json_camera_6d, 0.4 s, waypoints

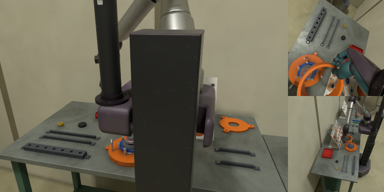R -131 7 1012, 44 89 11, -77 31 56, 8, tips 15 33 124, 24 55 125, 6 57 125, -10 43 56, -22 42 51. Base. Camera 586, -1 -93 -36
{"arm": {"position": [-0.131, 0.007, 1.012], "rotation": [-0.466, 0.332, -0.820, -0.767, 0.309, 0.562], "gripper": 0.008, "thumb": [0.015, 0.033, 0.124], "index": [0.024, 0.055, 0.125], "middle": [0.006, 0.057, 0.125], "ring": [-0.010, 0.043, 0.056], "little": [-0.022, 0.042, 0.051]}, "base": [0.000, 0.000, 0.000]}

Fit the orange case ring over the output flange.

{"arm": {"position": [-0.087, 0.082, 0.997], "rotation": [-0.856, 0.207, -0.475, -0.442, 0.187, 0.878], "gripper": 0.000, "thumb": [0.015, 0.052, 0.117], "index": [0.023, 0.049, 0.123], "middle": [0.006, 0.047, 0.120], "ring": [-0.010, 0.043, 0.056], "little": [-0.021, 0.042, 0.051]}, "base": [0.000, 0.000, 0.000]}
